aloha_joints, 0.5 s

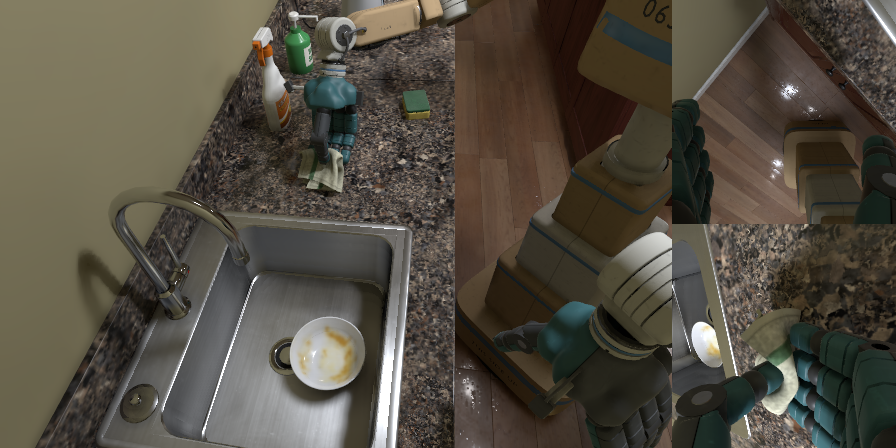R joints 14 48 82 -114 74 -40, 568 -454 938, 40 30 -87, -69 -52 -50, 4, tips 0 -14 177, 43 16 182, 14 16 182, -14 16 182, -43 16 182. L joints 53 15 64 18 -115 99, 652 242 1037, 0 0 -100, 0 -100 0, 156, tips 0 97 180, 43 -93 183, 14 -93 183, -14 -93 183, -43 -93 183. Torso joints 629. Camera 974 258 1650, -32 -56 -77, -81 58 -8
[0.923, 0.267, 1.113, 0.309, -2.002, 1.734, 1.00, 0.000, 0.097, 0.180, 0.043, -0.093, 0.183, 0.014, -0.093, 0.183, -0.014, -0.093, 0.183, -0.043, -0.093, 0.183, 0.240, 0.831, 1.437, -1.995, 1.289, -0.696, 0.03, 0.000, -0.014, 0.177, 0.043, 0.016, 0.182, 0.014, 0.016, 0.182, -0.014, 0.016, 0.182, -0.043, 0.016, 0.182, 0.629]

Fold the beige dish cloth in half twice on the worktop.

[0.923, 0.267, 1.114, 0.308, -2.002, 1.734, 1.00, 0.000, 0.097, 0.180, 0.043, -0.093, 0.183, 0.014, -0.093, 0.183, -0.014, -0.093, 0.183, -0.043, -0.093, 0.183, 0.227, 0.840, 1.438, -1.982, 1.279, -0.703, 0.00, 0.000, 0.000, 0.171, 0.043, 0.011, 0.180, 0.014, 0.011, 0.180, -0.014, 0.011, 0.180, -0.043, 0.011, 0.180, 0.629]
